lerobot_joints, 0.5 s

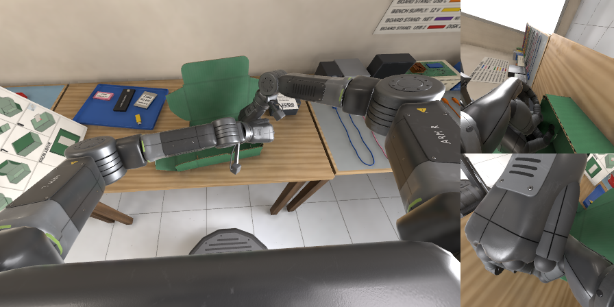R joints 80 26 -103 69 105 -59 -61, 508 -122 825, 4 -29 -96, -12 95 -29, 7, tips 15 32 123, 15 64 124, 7 44 66, -10 42 58, -21 40 53. L joints 59 14 -86 92 32 -36 -12, 464 -139 859, 57 -13 -81, 6 99 -12, 0, tips 18 -41 105, 19 -50 106, 6 -45 63, -10 -43 56, -22 -42 51. Torso joints 329. Base. Head -3 58. Camera 67 -4 1405, 52 -3 -85, -6 -100 0
{"right_j1.pos": 80.0, "right_j2.pos": 25.8, "right_j3.pos": -103.0, "right_j4.pos": 68.7, "right_j5.pos": 105.3, "right_j6.pos": -58.7, "right_j7.pos": -60.7, "right_grip.pos": 7, "right_thumb_x.pos": 15.0, "right_thumb_y.pos": 31.9, "right_thumb_z.pos": 123.0, "right_index_x.pos": 15.3, "right_index_y.pos": 63.7, "right_index_z.pos": 123.8, "right_middle_x.pos": 6.6, "right_middle_y.pos": 43.9, "right_middle_z.pos": 65.6, "right_ring_x.pos": -9.9, "right_ring_y.pos": 42.2, "right_ring_z.pos": 58.4, "right_little_x.pos": -21.2, "right_little_y.pos": 40.5, "right_little_z.pos": 52.9, "left_j1.pos": 58.6, "left_j2.pos": 13.7, "left_j3.pos": -85.8, "left_j4.pos": 91.6, "left_j5.pos": 32.1, "left_j6.pos": -36.3, "left_j7.pos": -11.9, "left_grip.pos": 0, "left_thumb_x.pos": 17.7, "left_thumb_y.pos": -40.6, "left_thumb_z.pos": 105.2, "left_index_x.pos": 19.5, "left_index_y.pos": -50.4, "left_index_z.pos": 106.2, "left_middle_x.pos": 6.4, "left_middle_y.pos": -44.9, "left_middle_z.pos": 62.7, "left_ring_x.pos": -10.0, "left_ring_y.pos": -43.1, "left_ring_z.pos": 56.0, "left_little_x.pos": -21.9, "left_little_y.pos": -42.0, "left_little_z.pos": 50.8, "t1.pos": 328.7, "forward.pos": 0.0, "left.pos": 0.0, "turn_left.pos": 0.0, "pan.pos": -3.5, "tilt.pos": 57.7}

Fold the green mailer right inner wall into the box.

{"right_j1.pos": 79.8, "right_j2.pos": 25.6, "right_j3.pos": -103.1, "right_j4.pos": 68.5, "right_j5.pos": 105.3, "right_j6.pos": -58.6, "right_j7.pos": -60.7, "right_grip.pos": 0, "right_thumb_x.pos": 19.0, "right_thumb_y.pos": 60.6, "right_thumb_z.pos": 110.8, "right_index_x.pos": 19.3, "right_index_y.pos": 40.4, "right_index_z.pos": 114.8, "right_middle_x.pos": 6.6, "right_middle_y.pos": 44.9, "right_middle_z.pos": 64.4, "right_ring_x.pos": -9.8, "right_ring_y.pos": 42.4, "right_ring_z.pos": 56.5, "right_little_x.pos": -21.3, "right_little_y.pos": 41.5, "right_little_z.pos": 52.0, "left_j1.pos": 57.7, "left_j2.pos": 13.4, "left_j3.pos": -86.3, "left_j4.pos": 90.2, "left_j5.pos": 31.3, "left_j6.pos": -35.7, "left_j7.pos": -12.0, "left_grip.pos": 0, "left_thumb_x.pos": 20.5, "left_thumb_y.pos": -58.3, "left_thumb_z.pos": 93.3, "left_index_x.pos": 23.2, "left_index_y.pos": -34.0, "left_index_z.pos": 94.6, "left_middle_x.pos": 6.4, "left_middle_y.pos": -44.7, "left_middle_z.pos": 62.8, "left_ring_x.pos": -10.3, "left_ring_y.pos": -42.8, "left_ring_z.pos": 55.5, "left_little_x.pos": -21.5, "left_little_y.pos": -41.9, "left_little_z.pos": 50.8, "t1.pos": 328.1, "forward.pos": 0.0, "left.pos": -0.1, "turn_left.pos": 0.0, "pan.pos": -3.5, "tilt.pos": 57.7}
